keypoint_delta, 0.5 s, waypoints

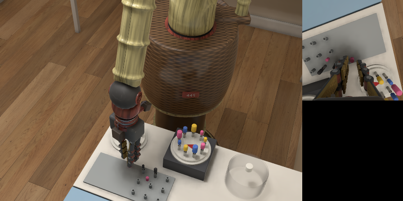R -57 998 708, 0 100 0, -78 0 63, 22. Camera 1058, 1 73 69, 100 -1 0

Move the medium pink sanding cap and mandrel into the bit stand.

R501527499499500500499500500
